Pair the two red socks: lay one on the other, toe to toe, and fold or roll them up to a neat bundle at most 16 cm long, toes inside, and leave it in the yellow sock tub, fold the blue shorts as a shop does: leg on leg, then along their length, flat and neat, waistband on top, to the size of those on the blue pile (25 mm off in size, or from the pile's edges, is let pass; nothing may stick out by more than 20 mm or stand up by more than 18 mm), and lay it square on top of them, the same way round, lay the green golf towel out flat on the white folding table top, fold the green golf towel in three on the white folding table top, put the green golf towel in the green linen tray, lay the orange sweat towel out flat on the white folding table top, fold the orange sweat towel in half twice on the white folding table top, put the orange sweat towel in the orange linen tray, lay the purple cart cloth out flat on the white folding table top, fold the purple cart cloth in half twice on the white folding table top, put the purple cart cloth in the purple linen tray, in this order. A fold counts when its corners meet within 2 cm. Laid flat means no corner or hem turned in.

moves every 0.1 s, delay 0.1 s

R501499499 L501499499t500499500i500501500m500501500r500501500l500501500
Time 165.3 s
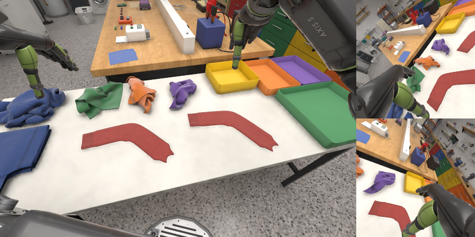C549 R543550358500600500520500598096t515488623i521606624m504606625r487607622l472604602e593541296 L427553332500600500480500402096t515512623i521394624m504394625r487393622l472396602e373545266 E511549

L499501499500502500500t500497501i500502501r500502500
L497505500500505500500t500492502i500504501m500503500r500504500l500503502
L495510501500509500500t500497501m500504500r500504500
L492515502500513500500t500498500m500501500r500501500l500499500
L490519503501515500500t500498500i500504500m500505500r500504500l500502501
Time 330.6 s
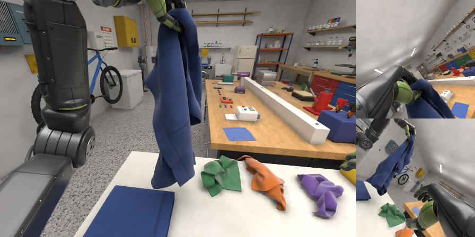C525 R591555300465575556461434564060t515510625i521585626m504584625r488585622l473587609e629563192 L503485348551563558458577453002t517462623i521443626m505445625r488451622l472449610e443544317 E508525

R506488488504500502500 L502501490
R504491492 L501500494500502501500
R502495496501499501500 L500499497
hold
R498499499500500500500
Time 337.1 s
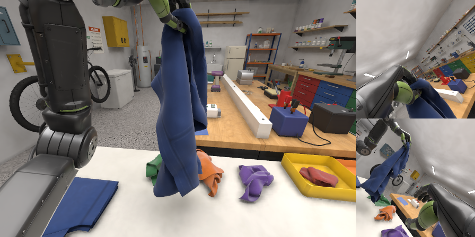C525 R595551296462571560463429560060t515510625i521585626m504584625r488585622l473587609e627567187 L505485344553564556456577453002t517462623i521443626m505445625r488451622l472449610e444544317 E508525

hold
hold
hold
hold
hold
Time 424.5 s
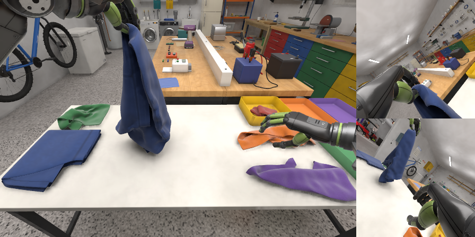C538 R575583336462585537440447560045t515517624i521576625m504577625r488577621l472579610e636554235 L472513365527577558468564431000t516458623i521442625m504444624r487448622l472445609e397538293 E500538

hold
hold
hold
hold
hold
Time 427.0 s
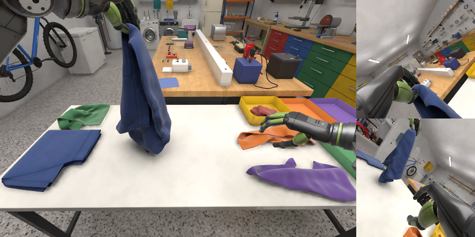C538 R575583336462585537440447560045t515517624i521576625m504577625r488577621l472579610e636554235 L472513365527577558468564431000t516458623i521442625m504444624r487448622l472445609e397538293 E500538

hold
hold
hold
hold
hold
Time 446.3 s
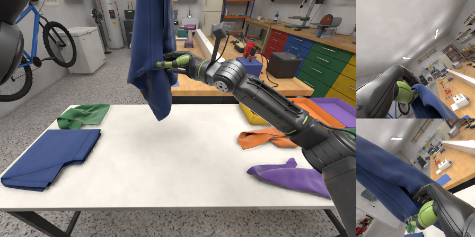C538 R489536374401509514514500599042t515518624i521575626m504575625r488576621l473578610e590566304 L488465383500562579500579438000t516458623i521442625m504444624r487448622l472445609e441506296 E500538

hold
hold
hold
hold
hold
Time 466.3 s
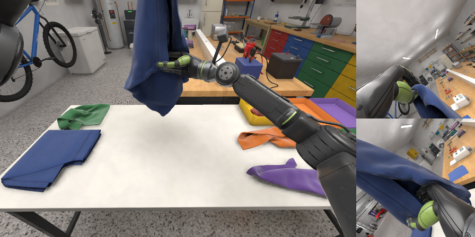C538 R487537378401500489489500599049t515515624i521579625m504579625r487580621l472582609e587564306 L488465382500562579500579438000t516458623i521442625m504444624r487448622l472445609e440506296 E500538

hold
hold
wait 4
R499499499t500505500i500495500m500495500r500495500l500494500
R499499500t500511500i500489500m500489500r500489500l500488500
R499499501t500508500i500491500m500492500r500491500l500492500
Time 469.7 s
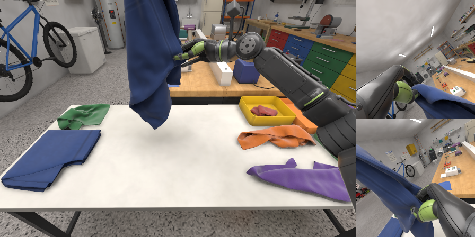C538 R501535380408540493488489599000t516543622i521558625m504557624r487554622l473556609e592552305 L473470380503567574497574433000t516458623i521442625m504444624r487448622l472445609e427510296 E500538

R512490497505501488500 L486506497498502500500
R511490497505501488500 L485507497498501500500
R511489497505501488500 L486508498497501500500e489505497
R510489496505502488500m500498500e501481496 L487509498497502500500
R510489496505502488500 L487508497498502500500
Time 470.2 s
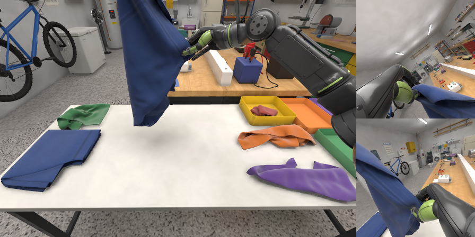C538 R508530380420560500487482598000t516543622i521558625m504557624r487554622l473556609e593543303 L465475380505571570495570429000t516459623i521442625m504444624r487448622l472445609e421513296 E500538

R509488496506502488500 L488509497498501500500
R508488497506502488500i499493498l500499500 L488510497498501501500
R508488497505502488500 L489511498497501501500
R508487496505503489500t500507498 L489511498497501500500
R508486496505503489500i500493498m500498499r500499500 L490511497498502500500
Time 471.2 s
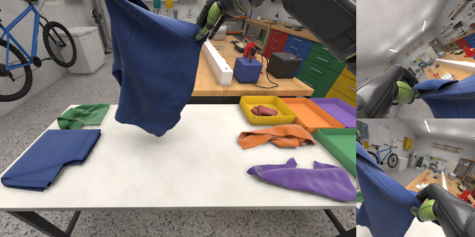C538 R518518379454586522485469594000t517542623i521557625m504556625r487552622l473554609e592524299 L454489378508577563491564423000t517459623i521442625m504444624r487448622l472445609e409522295 E500538

R503485496506504488500t500509497i499492497r500499500 L495513498498502500500
R502485496506504489500m501497499l500499500e492482495 L494513498498501500500
R501485496505504489500 L496514497497501500500
R502485496505504489500 L496515497497502501500
R502485497506504489500i499491497m500497499 L497515498498502501500
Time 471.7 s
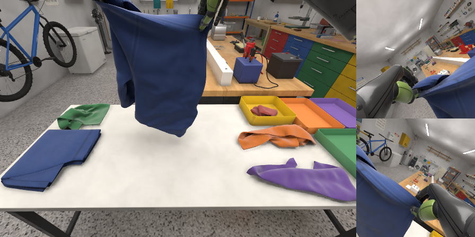C538 R520510378477591534485462591000t517543623i521558626m504556625r487551622l473553609e586514296 L451499378509580559488560421000t517459623i521442625m504445624r487448622l472445609e403528294 E500538

R501486497505504490500 L498513498498501500500e493506497
R501488497504504492500 L498510498498501500500
R501490497503503494500 L499507498
R502493498502502496500 L500505498
Rr500499500
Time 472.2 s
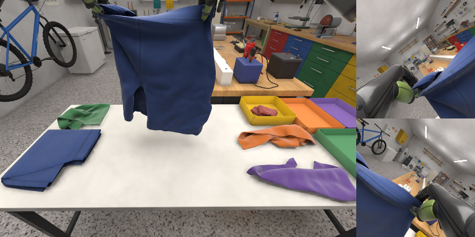C538 R520505378492591541485458590000t517542623i521558626m504555625r487551622l473553609e582509295 L451504378510582557486558420000t517458623i521442625m504445624r487448622l472445609e401531293 E500538

R502498499501500500500
L500498499
hold
hold
hold
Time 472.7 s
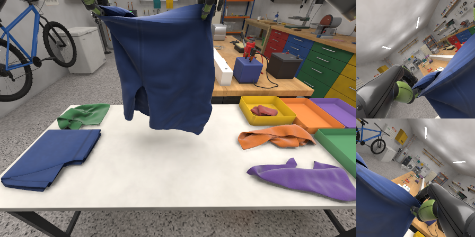C538 R520505378492591542484458589000t517542623i521558626m504555625r487551622l473553609e581509294 L451505378510582557486558420000t518458623i521442625m504445624r487448622l472445609e401531293 E500538

hold
hold
hold
hold
hold
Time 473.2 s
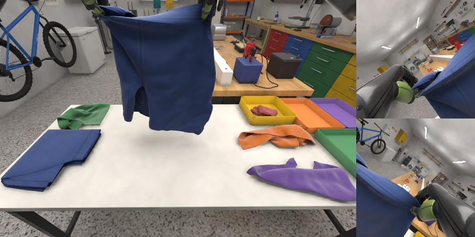C538 R520505378492591542484458589000t517542623i521558626m504555625r487550622l473553609e581509295 L451505378510582557486558420000t518458623i521442625m504445624r487448622l472445609e401531293 E500538

hold
hold
hold
hold
hold
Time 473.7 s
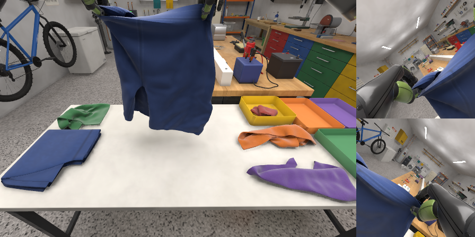C538 R520505378492591542484458589000t517542623i521558626m504555625r487550622l473553609e581509295 L451505378510582557486558420000t518458623i521442625m504445624r487448622l472445609e401531293 E500538

hold
hold
hold
hold
hold
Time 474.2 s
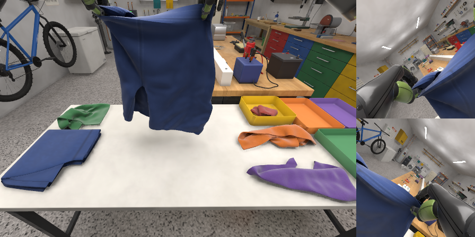C538 R520505378492591542484458589000t517542623i521558626m504555625r487550622l473553609e581509295 L451505378510582557486558420000t518458623i521442625m504445624r487448622l472445609e401531293 E500538

hold
hold
hold
hold
hold
hold
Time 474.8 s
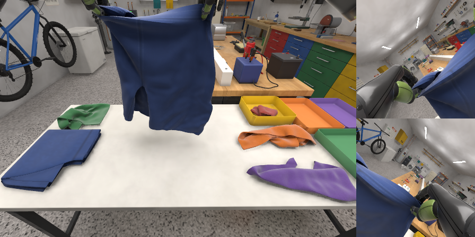C538 R520505378492591542484458589000t517542623i521558626m504555625r487550622l473553609e581509295 L451505378510582557486558420000t518458623i521442625m504445624r487448622l472445609e401531293 E500538

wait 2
R502496498 L500496498
R502490498e499491500 L500490498e501491500
R502481498e499483500 L500481498e501482501
R502475499e498478501 L499474499e502477501
R502474499e497478501 L499473499e503476501
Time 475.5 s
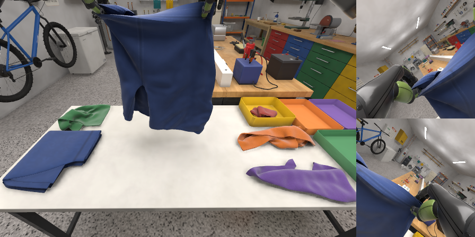C538 R520504377493591542484458589000t517542623i521558626m504555625r487550622l473553609e581508294 L451504378510582557486558420000t518458623i521442625m504445624r487448622l472445609e401531293 E500538

R502476499e498480501 L500475499e503478501
R502480498e500482501 L500480498e501481501
R502487498e504485502 L500487498e498485500
hold
hold
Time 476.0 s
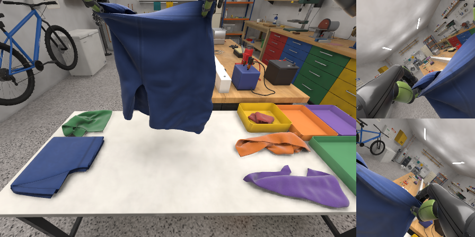C538 R520504377493591542484457589000t517542623i521558626m504555625r487550622l473553609e581508294 L451504378510582557486558420000t518458623i521442625m504445624r487448622l472445609e401531293 E500538

R502501499
R502498498500500500500
R502498498
L500497498
hold
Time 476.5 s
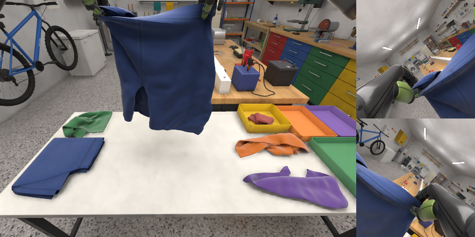C538 R520505377493591542484458589000t517542623i521558626m504555625r487550622l473553609e581508294 L451505378510582557486558419000t518458623i521442625m504445624r487448622l472445609e400531292 E500538

R503499504501500501500 L501499504
R504500516503500501500 L502501516501500500500
R506502529504501501500 L505505529503499500500
R508505540506501501500 L507510540504498500500
R509507546508501501500 L509513546505498500500
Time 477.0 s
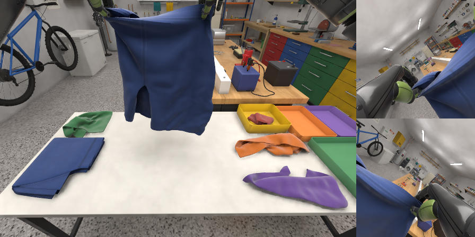C538 R521506387492589546485454587000t517542623i521558626m504555625r487550622l473553609e579510297 L452507387510580559487560421000t518458623i521442625m504445624r487448622l472445609e404532296 E500538

R510507547509501502500 L509514547506498500500
R510508544509500502500 L509515544506497500500
R509509539509500502500e479514511 L509515538506497499500
R509511533508501502500 L508516533506498499500
R508511528508501501500 L507516529505498500500e523506510
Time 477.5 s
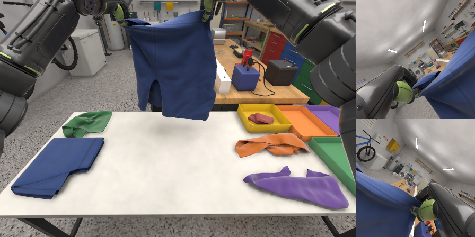C538 R525511411491581558487441580000t517542623i521558626m504555625r487550622l473553609e569517303 L456515411508575566491567426000t518458623i521442625m504445624r487448622l472445609e417535303 E500538

R507513525507501501500 L507517525505498500500e521505508
R506515521506501501500 L506518520505498500500
R505517516506501501500 L505519516
R505515512506501501500 L505517513503499500500
R505516509504500501500 L505519510503499500500
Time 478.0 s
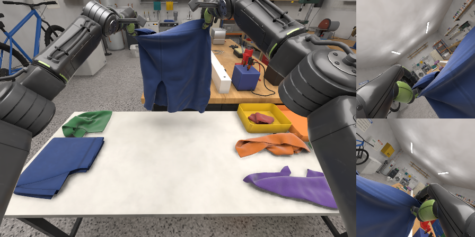C538 R528518424491574567489433573000t516543623i521558626m504555625r487550622l473553609e561525307 L460525424507570571493571430000t517458623i521442625m504445624r487448622l472445609e426539307 E500538

R504517506503500501500 L504519507503499500500
R503517502503500501500 L502520504
R502518500 L502520501
R502517496 L501520497501500500500
R501520489 L500522490
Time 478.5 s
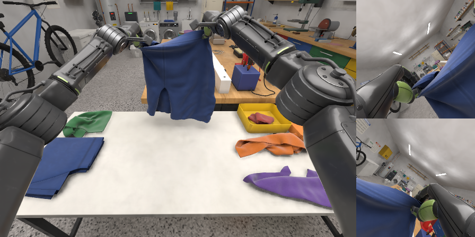C538 R529529428490571570490430570000t516543623i521558626m504555625r487550622l473553609e565532309 L461538428506568573494574433000t517458623i521442625m504445624r487448622l472445609e427548309 E500538

R501522481e534507497 L500523482
R501524474e538508495 L500523475
R501524470e535511494 L499521471
R501522470e529512493 L499520471
R501520471 L500519472498500500500
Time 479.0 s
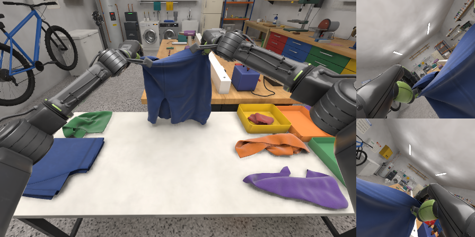C538 R529542418490571570490429570000t516543623i521558626m504555625r487550622l473553609e581536306 L461550417506567574494574433000t517458623i521442625m504445624r487448622l472445609e416559305 E500538

R502518472498499500500 L500517473498501500500
R502517472497498500500 L500517473497501501500e483509489
R501518471497498500500 L500517473497501501500e484508489
R501518472497498499500 L500517474497501500500e485509489
R501519473497498499500 L500519475497501500500
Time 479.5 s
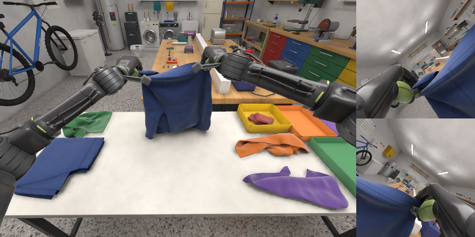C538 R529552403488573568488431572000t516543623i521558626m504555625r487550622l473553609e594541302 L461560403507570571493572431000t517458623i521442625m504445624r487448622l472445609e406566299 E500538

R501520474497499500500 L499520475497502501500
R500520475497499500500 L499520475497502501500
R500521475497498499500e512506493 L500520475497501500500
R500521475497498499500 L500521476497501500500
R500517480497498500500 L500516480497501501500
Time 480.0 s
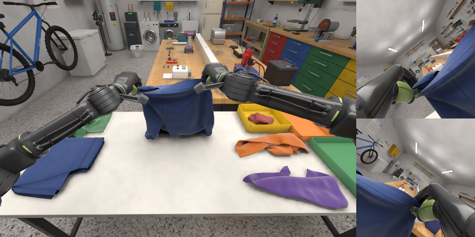C538 R529564390487576564485435575000t516543623i521558626m504555625r487550622l473553609e603547298 L461571390508573568491568427000t517458623i521442625m504445624r487448622l472445609e398573292 E500538

R500509489 L500508489
hold
hold
hold
R501508489499499499500 L500508489499501500500
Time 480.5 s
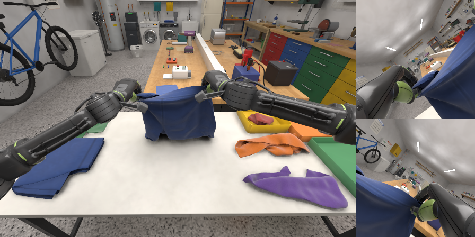C538 R529568386486578562484437576000t516543623i521558626m504555625r487550622l473553609e605548296 L461575386508575566490566426000t517458623i521442625m504445624r487448622l472445609e396574289 E500538

R501517478498498499500 L500517479498501500500
R501522474497498499500 L500521475497501500500
R501521475497498500500 L500520476497501501500
R500522476497498500500e508507493 L499521477497501501500e490505488
R500522477497498499500e507506493 L500521477497502500500e490504487
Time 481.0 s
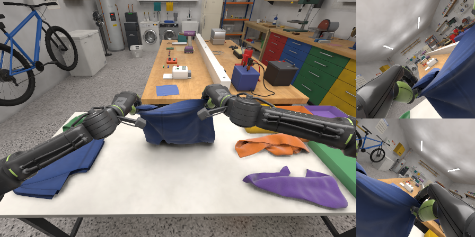C538 R529579375485580558481440578000t517542623i521558626m504555625r487550622l473553609e609553293 L461585376509577563489563423000t517458623i521442625m504445624r487448622l472445609e392578284 E500538

R501522477497498499500e507507493 L499521477496502500500e491505487
R501521476497498499500 L499520477497502501500e492505488
R500522475496497499500 L499521477497501501500e493505488
R500522475496497499500 L499521477496501501500
R501522476496497499500 L500521478496502501500
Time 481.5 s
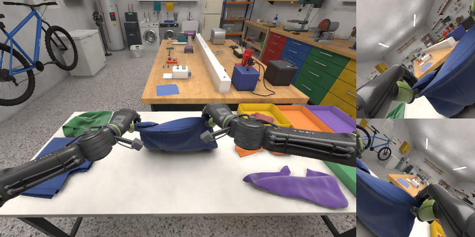C538 R529591363484584552476446580000t517542623i521558626m504555625r487550622l473553609e614556289 L461597364510581558486558420000t517458623i521442625m504445624r487448622l472445609e387580277 E500538

R502523476496497499500 L500522478496502501500
R501522476496497499500 L500521477496502501500
R500522476496497498500 L499521477496502501500
R500522477496497498500 L499520478496502501500
R500522477496497499500 L499520479496502501500
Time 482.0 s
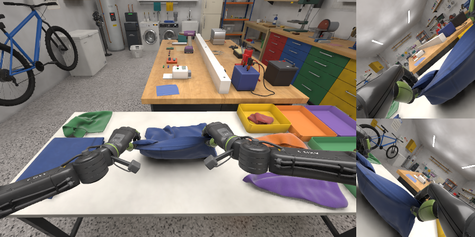C538 R529604350484588545470452583000t517542623i521558626m504555625r487550622l473553609e617562285 L461609352510585551482552416000t517458623i521442625m504445624r487448622l472445609e384583270 E500538

R501523476496497499500e503506494 L500520478495502501500
R501522476496497498500 L500519478495502501500
R500521476496497498500 L500519479495501501500
R500522476495497498500 L500519479495502501500e497500493
R501522476495497498500 L500518479495502501500e496498493
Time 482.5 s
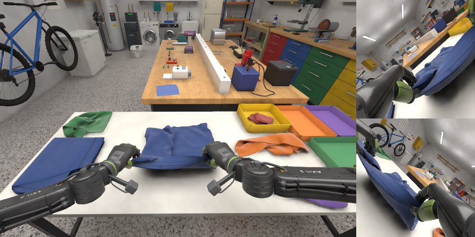C538 R529617337484592537464460584000t517542623i521558626m504555625r487550622l473553609e619566282 L461621340510590543479544413000t517458623i521442625m504445624r487448622l472445609e381584264 E500538

R501522476495497498500 L499518480495502502500
R500521476495496498500 L499517480495502502500
R500521476495496498500 L500517480495502501500
R500520476495497497500 L500517480495502501500
R500520476495497497500e499505499 L500517479494502502500
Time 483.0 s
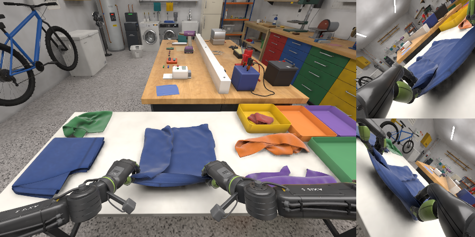C538 R529630324486595527457469585000t517542623i521558626m504555625r487550622l473553609e620571279 L461631329510594534475535410000t517458623i521442625m504445624r487448622l472445609e380585260 E500538

R500520476495497497500 L500516479494502502500
R500521476495497497500 L500515479494502502500
R500518477495498498500 L499514481495502502500
R500514481496498498500 L499511484496501502500
R500510486497499498500 L500508488497501501500
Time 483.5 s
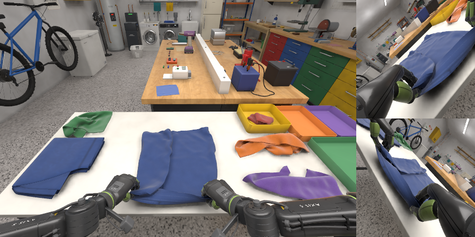C538 R529641311490598518452479585000t517542623i521558626m504555625r487550622l473553609e620575278 L460641318507597524471525408000t517458623i521442625m504445624r487448622l472445609e379586257 E500538

R501507490498499499500 L500505492497501500500
R501503495
R501500498
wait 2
E500506
E500526
